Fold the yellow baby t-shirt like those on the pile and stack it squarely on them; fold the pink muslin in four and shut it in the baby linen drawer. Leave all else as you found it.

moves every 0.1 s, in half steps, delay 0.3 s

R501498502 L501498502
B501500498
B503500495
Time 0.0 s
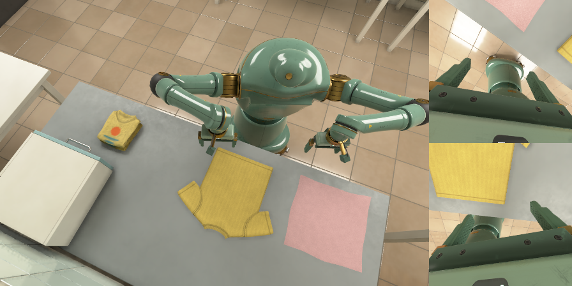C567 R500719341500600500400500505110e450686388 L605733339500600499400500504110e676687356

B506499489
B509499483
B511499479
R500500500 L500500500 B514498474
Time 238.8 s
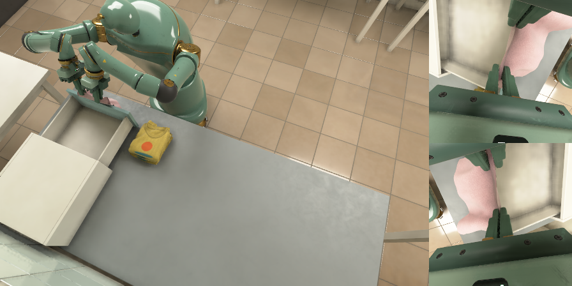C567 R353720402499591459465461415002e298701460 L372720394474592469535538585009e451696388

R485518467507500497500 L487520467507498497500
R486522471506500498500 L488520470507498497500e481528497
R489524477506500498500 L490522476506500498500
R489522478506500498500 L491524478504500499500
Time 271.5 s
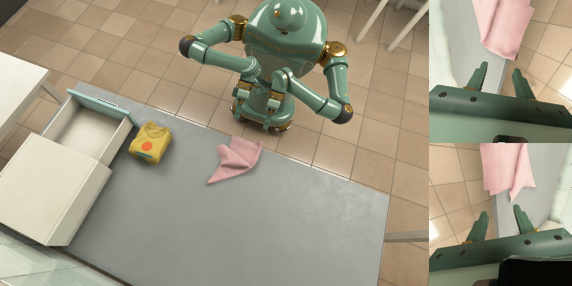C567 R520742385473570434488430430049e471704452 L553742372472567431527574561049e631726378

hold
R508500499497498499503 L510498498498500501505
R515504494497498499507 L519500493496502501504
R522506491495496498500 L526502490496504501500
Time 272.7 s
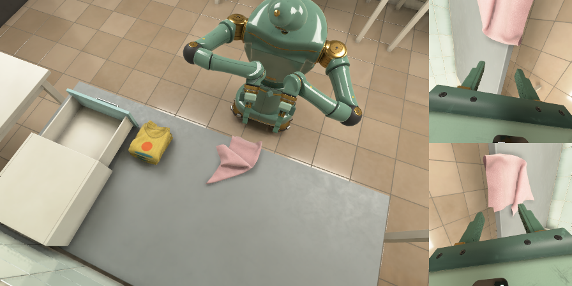C567 R531747380480566427490425435073e475709448 L564744367467561428526579555063e645734380

R540528471491492495506e526486483 L533520485491504504504
R539532469491494495500e532488479 L531520486491504504500
R538536466494496496504e537494474 L528522484491506504503
R534540461e543500472 L524524484491506504500
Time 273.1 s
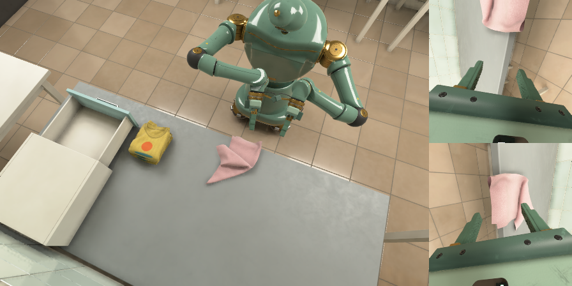C567 R539752374487561422491421439084e479713444 L572747363462555426527583549070e656743383

R531538458500500500503e543510472 L521522487493504505500
R522530459e534516478 L517522489495504504500
R510522460e522520485 L514524486496504501500
R499512460e513518490 L508524482
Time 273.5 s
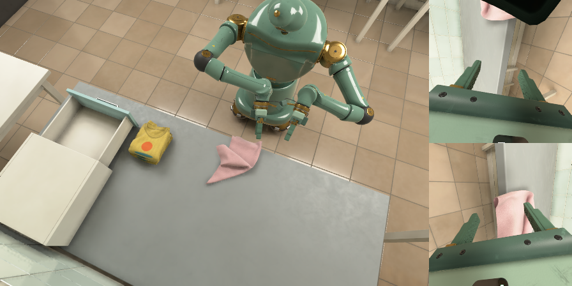C567 R546761366490559420491419442091e487711439 L577752360458549424526587542073e668748388

R495504459e507514495 L503524480498500501505
R492500464e505512496 L500522478
R491498471e503510497 L500518483
R493498483e500506500 L501510491500500500497
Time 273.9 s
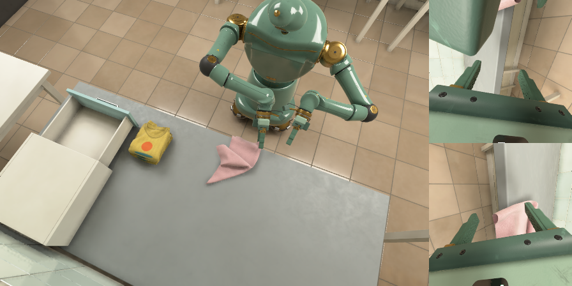C567 R548765356489559420491419442090e493715435 L580758356456547424526588540073e674750392

Re498502501
hold
hold
hold
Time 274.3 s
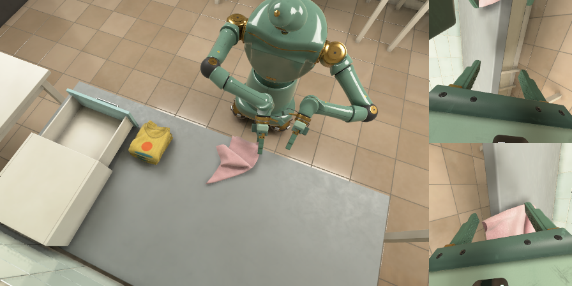C567 R546765351490559420491419442090e494717434 L580761353456547423525588539075e675751394

hold
hold
hold
R500494500499500498496 L499500503
R500486500499500498492
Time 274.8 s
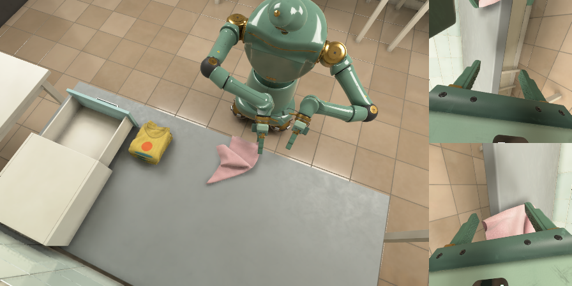C567 R547765351490559420491419442090e494717434 L580761353456547423525588539075e675751394

R498482501
R498482501500500500492 L498500501
R495484504 L496500501
R492486507498500501492 L495500504
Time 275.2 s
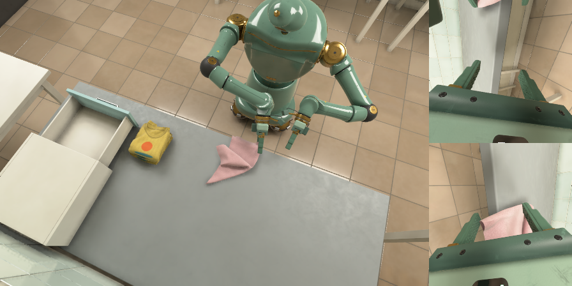C567 R546763351490559420490419442082e493717434 L580761353456547423525588539075e675751394

R485488512 L493500505
R480490514500500500495 L491500506
R476494516 L491500504
R474496515e478490515 L491500506
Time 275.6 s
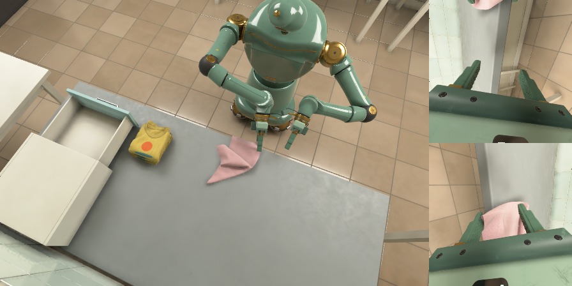C567 R545761352490558419491419442066e492715435 L579761354456547423525588539075e675752393

R474498515 L488502507
R474498515500500500496 L484502509
R471502514 L481502507
R471502514 L478500509
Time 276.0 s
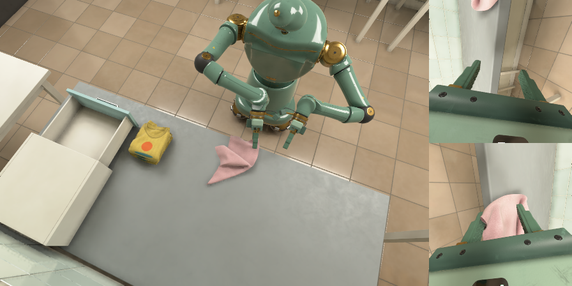C567 R540759355490559420491419442061e487714438 L577762354456547423525588539075e672753393

R473500513 L477500511
R473500513 L473500513
R473500513 L470500512
R474498515501500502497 L470500512
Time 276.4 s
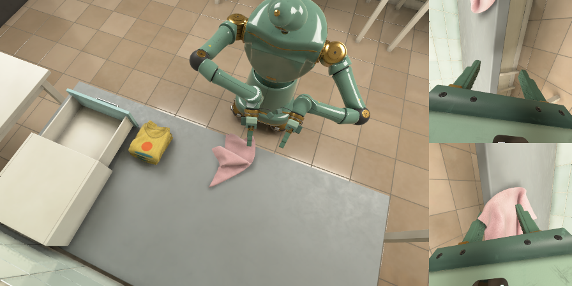C567 R534760358490559420491419442057e482714441 L572762356456547423525588539075e668755391

R477498513 L470500512
R477498511500500500500e483494516 L469500514
R478500511 L469500514
R480498510 L470500512
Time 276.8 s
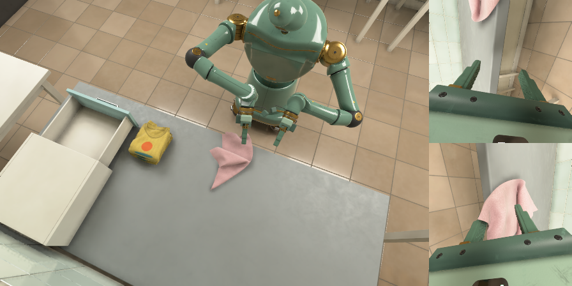C567 R528760361490559420491419442055e477714445 L566763358456547423525588539075e661757390

R482498509 L472500511
R484498509500500500503 L477500511
R485498506 L480500510
R489498504500500500496 L484500509e482498498
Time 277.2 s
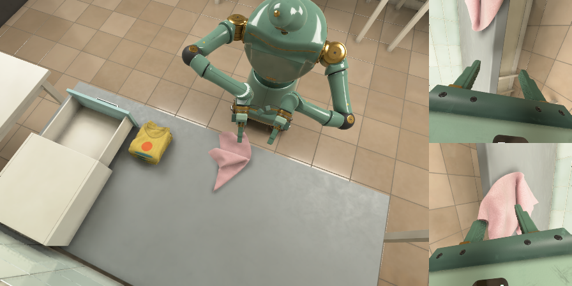C567 R523760363490559420491419442055e473714448 L559763361456547423525588539075e652760388

L490498506
R499498503
hold
hold
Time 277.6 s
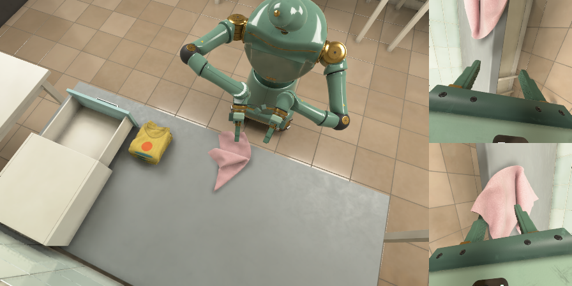C567 R521760364490559420491419442053e471714451 L555763363456547423525588539075e647761388

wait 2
R500502506500500500485 L504498499
R502504510500500500471 L506498498
R502504510 L508498499
R502502510498500501490 L509498501501500502503
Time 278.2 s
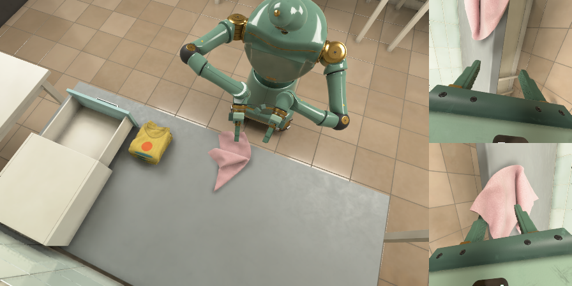C567 R521760364490559420491419442038e470714451 L555763362456547423525588539075e647761388

R502504510500500500490 L510498498
R502504510500500500493 L512498497500500500496
R501504508 L514498497
R500504506 L514498499500500500495
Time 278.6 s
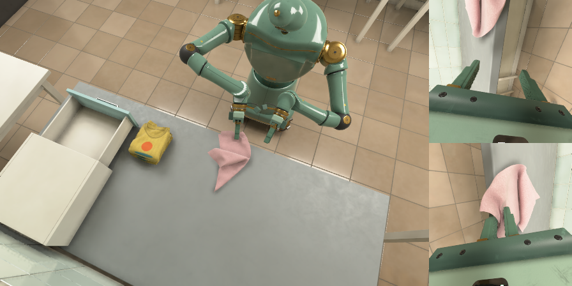C567 R521761366490559420491419442014e470715452 L557763362456547424525588540078e648761388

R501502504500500500495 L516498496
L516498496
R504506500 L516498496
R510504498502502499500 L517498495
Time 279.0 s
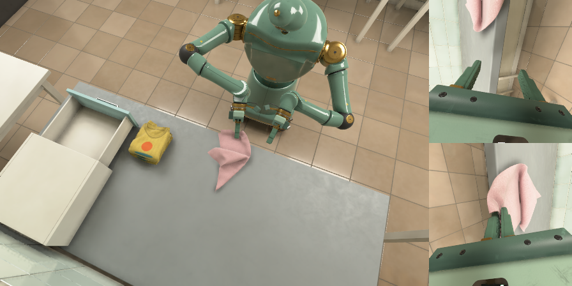C567 R521762367490558419491419443003e469715452 L560763361456547424525588540073e652760388

R515504494504504499500 L517496495
R519502493 L517496495500500500503
R520500492504504500500e522488480 L517496495
R522498491e524486480 L516498498
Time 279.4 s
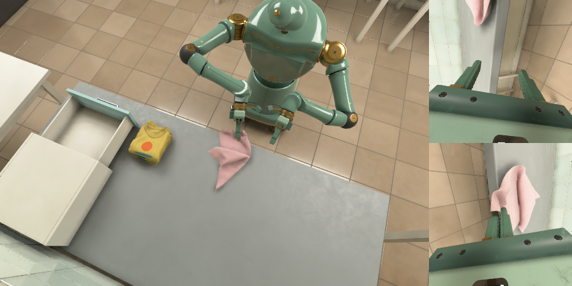C567 R522762367489558419490419443003e470715451 L563763360456547424525588540073e656759389

R524498490502504499500 L518498497500500500496
R524498490502504499500 L516498496500500500495
R526496490502504499500 L516496496
R525496488502504499500 L516496496
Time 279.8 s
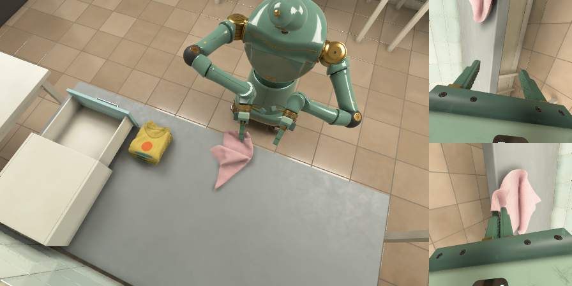C567 R526761365487560421489420441003e475713447 L567762359456547424525588540076e660758389

R525496488502506499500 L516496496
R524494490503506501500 L516498496
R524494490503504501500 L514498497500500500503
R522496491502504499500 L512498497
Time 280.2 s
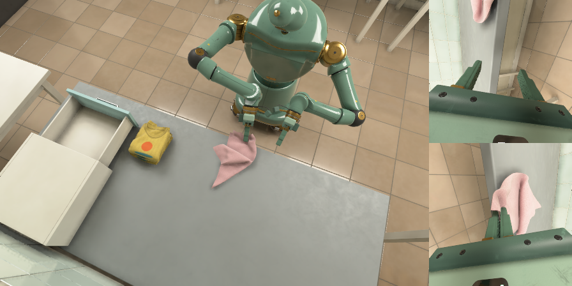C567 R532761362485561422486421441003e480713443 L570762358456547423525588540071e664757390

R519496493502504499500 L510498498500500500496
R517496493 L511498500
R515496494502502499500 L509498501
R511498496 L506498500
